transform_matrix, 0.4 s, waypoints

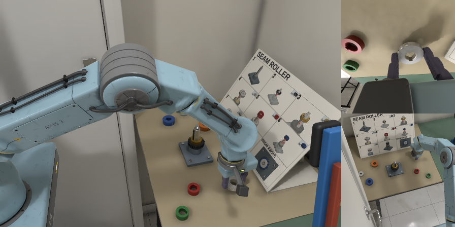R 666 -48 35, 0 0 -100, 99 12 0, 48. Base. Camera 384 -504 668, 20 78 -60, 97 -24 0
matrix: -0.116 0.993 -0.004 0.666 0.993 0.116 -0.003 -0.048 -0.003 -0.004 -1.000 0.035; gripper: 0.048
base: 0.000 0.000 0.000

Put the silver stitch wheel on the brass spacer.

matrix: 0.233 0.972 0.002 0.664 0.972 -0.233 0.004 -0.033 0.004 0.001 -1.000 0.092; gripper: 0.038
